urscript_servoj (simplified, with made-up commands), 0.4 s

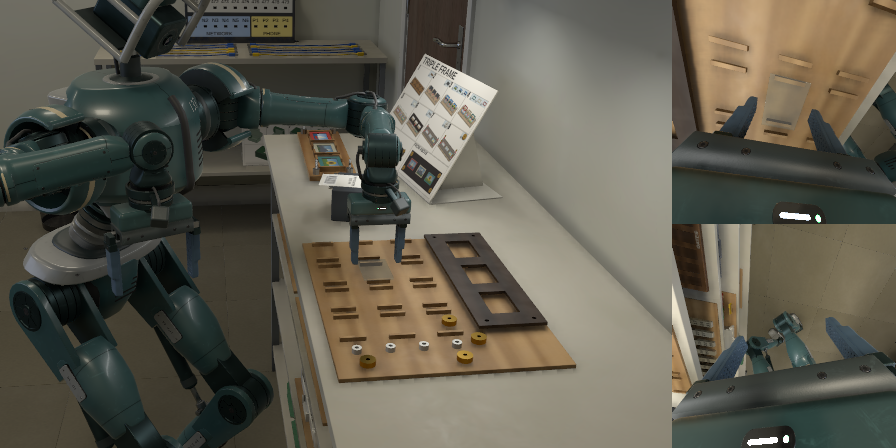R joints 118 72 -100 131 -73 97 -95, 320 -273 939, 0 0 -100, -44 -90 0, 110. L joints 85 38 -83 98 -93 94 10, 473 157 848, 0 0 -100, -77 -64 0, 72. Torso joints 281. Base. Camera 1120 -1107 1513, -46 80 -39, 86 51 3
right: servoj([2.0527, 1.2612, -1.7429, 2.2924, -1.2722, 1.6921, -1.6531])
right: rq_move(0)
left: servoj([1.4811, 0.6688, -1.4544, 1.7163, -1.6284, 1.6394, 0.1666])
left: rq_move(88)
set_torso([0.281])
set_base([0.000, 0.000, 0.0000])

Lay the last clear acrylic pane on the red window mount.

left: servoj([1.4461, 0.6785, -1.4714, 1.7251, -1.6603, 1.6048, 0.1566])
set_base([0.000, 0.000, -0.0002])
